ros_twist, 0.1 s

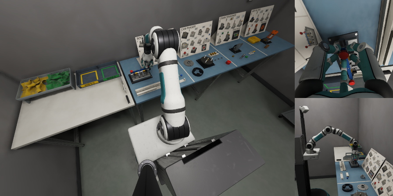R 686 -133 111, 0 0 -100, -39 92 0, 37, tips 0 -27 147, 25 -8 147, 15 21 146, -15 21 146, -25 -8 147. Base. Camera 5 160 783, 46 -20 -87, -39 -92 0

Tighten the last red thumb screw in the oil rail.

twist: {linear: {x: 0.003, y: -0.003, z: -0.001}, angular: {x: -0.02, y: -0.03, z: 1.93}}
gripper: {position: 0.031}
thumb: {thumb_x: 0.000, thumb_y: 0.025, thumb_z: 0.000}
index: {index_x: -0.024, index_y: 0.005, index_z: 0.000}
middle: {middle_x: -0.009, middle_y: -0.015, middle_z: 0.005}
ring: {ring_x: 0.010, ring_y: -0.020, ring_z: 0.005}
little: {little_x: 0.027, little_y: 0.005, little_z: -0.001}
cmd_vel: {linear: {x: 0.000, y: 0.000}, angular: {z: 0.00}}
